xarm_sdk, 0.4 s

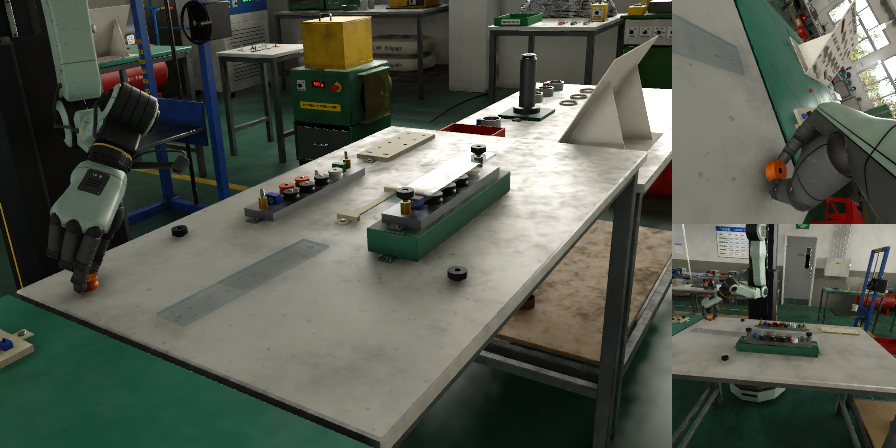R 383 -223 20, -23 -25 -94, 61 -79 6, 11, tips 17 33 148, 21 75 150, 8 52 85, -13 48 75. Base. Camera 1269 -639 435, -63 69 -37, 76 65 -6
arm.set_servo_cartesian([383.1, -222.8, 20.1, 176.1, 19.7, 36.2])
arm.set_gripper_position(84)
arm.move_thumb(17.4, 33.3, 148.4)
arm.move_index(20.9, 75.2, 149.9)
arm.move_middle(8.0, 52.3, 85.1)
arm.move_ring(-13.4, 48.3, 75.4)
base.move(0.0, 0.0, 0.0)

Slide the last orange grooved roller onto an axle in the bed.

arm.set_servo_cartesian([383.1, -223.4, 36.2, 175.9, 19.7, 36.1])
arm.set_gripper_position(0)
arm.move_thumb(21.4, 54.9, 142.1)
arm.move_index(24.0, 55.8, 143.3)
arm.move_middle(8.0, 52.2, 78.4)
arm.move_ring(-13.3, 49.4, 70.3)
base.move(0.1, 0.0, 0.0)
